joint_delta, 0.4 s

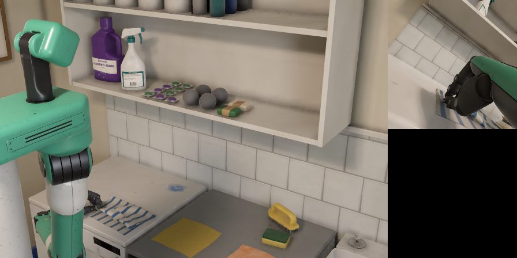R joints -65 15 67 -90 -68 97, 553 463 27, 76 -4 -64, 64 -4 77, 0, tips 22 49 153, 32 64 155, 6 62 154. Camera -658 -972 1124, 74 55 -38, 59 -81 -1

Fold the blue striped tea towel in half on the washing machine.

R494494521507494483534t500482500i497521499m499522500
